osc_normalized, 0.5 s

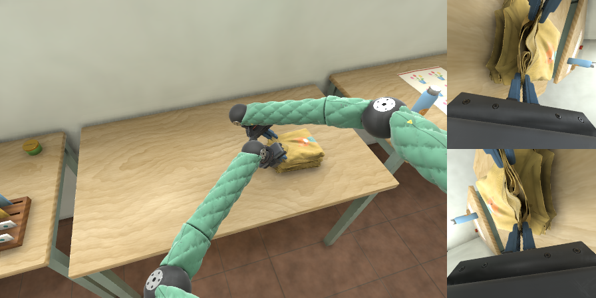R 928 -243 877, -32 -68 -66, 16 64 -75, 7. L 814 -212 877, 5 -76 -65, -16 -64 75, 7. Base. Camera 327 299 1725, 58 -28 -77, -44 -90 0

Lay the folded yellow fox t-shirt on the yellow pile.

[0.010, 0.022, -0.044, -0.027, 0.012, -0.002, 0.88, 0.004, 0.020, -0.043, -0.032, 0.007, -0.001, 0.88, 0.000, 0.000, 0.000]
